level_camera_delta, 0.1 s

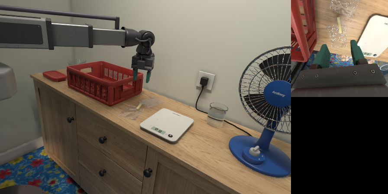R 8 268 820, 0 100 0, 97 0 -23, 52. Base. Camera 427, 4 40 91, 99 -10 0

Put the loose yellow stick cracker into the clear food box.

R500528501 B500500500
